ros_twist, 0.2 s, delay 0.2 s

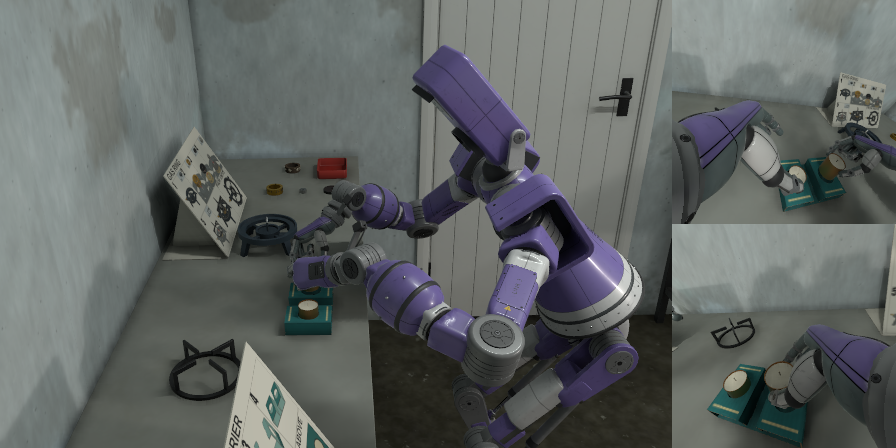R 545 -73 100, 2 67 -74, 100 -3 0, 27, tips 16 17 124, 16 73 125, 6 45 63, -10 43 55. L 527 118 196, 0 -76 -65, -100 0 0, 52, tips 15 -1 124, 15 -92 126, 6 -43 74, -10 -41 66. Base. Camera 471 1374 946, 0 -89 -45, -100 1 -3

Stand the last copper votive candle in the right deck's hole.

right_twist: {linear: {x: -0.007, y: -0.002, z: -0.019}, angular: {x: 0.00, y: 0.00, z: 0.00}}
right_gripper: {position: 0.012}
right_thumb: {thumb_x: 0.000, thumb_y: 0.000, thumb_z: 0.000}
right_index: {index_x: 0.000, index_y: 0.000, index_z: 0.000}
right_middle: {middle_x: 0.000, middle_y: 0.000, middle_z: 0.000}
right_ring: {ring_x: 0.000, ring_y: 0.000, ring_z: 0.000}
left_twist: {linear: {x: 0.000, y: 0.000, z: 0.000}, angular: {x: 0.00, y: 0.00, z: 0.00}}
left_gripper: {position: 0.052}
left_thumb: {thumb_x: 0.000, thumb_y: 0.000, thumb_z: 0.000}
left_index: {index_x: 0.000, index_y: 0.000, index_z: 0.000}
left_middle: {middle_x: 0.000, middle_y: 0.000, middle_z: 0.000}
left_ring: {ring_x: 0.000, ring_y: 0.000, ring_z: 0.000}
cmd_vel: {linear: {x: 0.000, y: 0.000}, angular: {z: 0.00}}
